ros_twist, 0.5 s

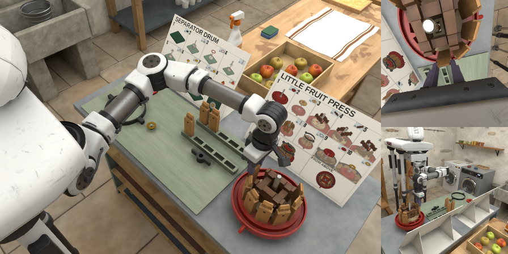R 670 -282 160, 0 0 -100, -100 3 0, 29. Base. Camera 157 -489 931, 48 45 -75, 70 -71 2

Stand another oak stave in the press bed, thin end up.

twist: {linear: {x: 0.000, y: 0.000, z: -0.009}, angular: {x: 0.00, y: 0.00, z: -0.02}}
gripper: {position: 0.044}
cmd_vel: {linear: {x: 0.000, y: 0.000}, angular: {z: 0.000}}
